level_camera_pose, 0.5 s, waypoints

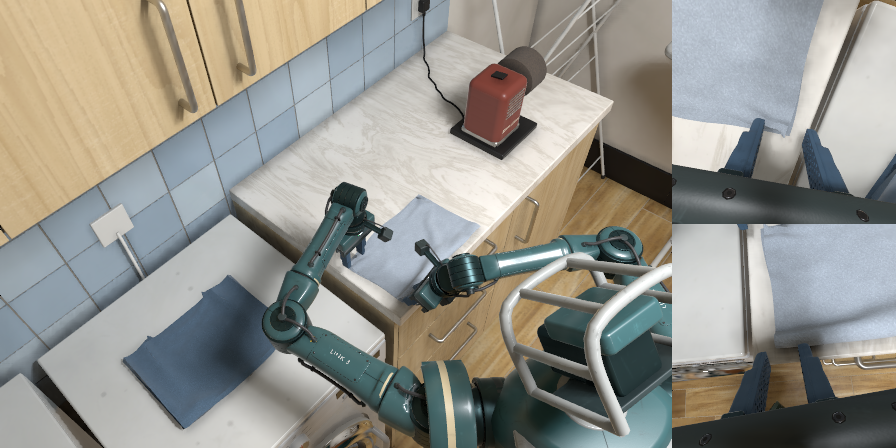R 100 1122 717, -42 85 32, 61 0 79, 30. L -33 1121 830, 0 100 3, -66 2 -75, 40. Camera 2069, -5 77 64, 100 7 0
R525780429458585532561500579030 L492780458500600503434502425040

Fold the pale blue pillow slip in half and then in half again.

R520788434458585533561500579030 L490789459500600503434502425040
